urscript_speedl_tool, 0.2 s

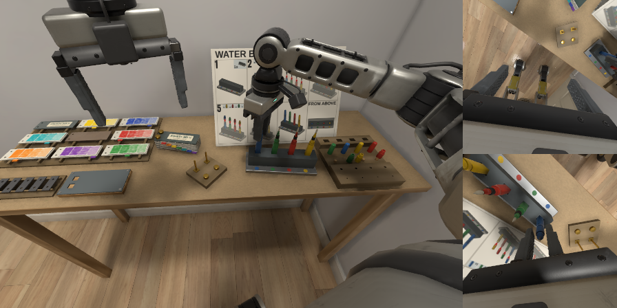R 79 324 405, 0 100 0, -61 0 -79, 22. L -135 154 256, 0 100 0, 91 0 41, 110. Camera 446, 0 71 71, 100 0 0

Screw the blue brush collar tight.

speedl(in_tool([0.000, 0.000, 0.000, 0.00, 0.00, -0.12]), a=5) # right
rq_move(203) # right
speedl(in_tool([0.000, 0.000, 0.000, 0.00, 0.00, 0.00]), a=5) # left
rq_move(0) # left
